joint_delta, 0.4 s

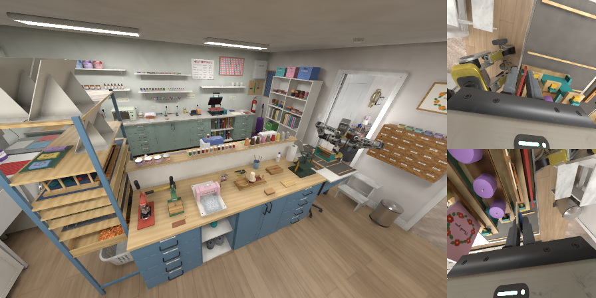R joints 139 17 -99 109 -48 68 16, 300 43 221, 9 24 -97, -94 34 0, 7. L joints 138 56 -100 126 -50 99 -39, 280 197 212, -2 0 -100, 94 -34 -2, 20. Torso joints 356. Base. Camera 2900 254 1199, -62 -61 -49, -72 69 5

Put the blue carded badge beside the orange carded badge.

R460482426586409376556493 B500500500
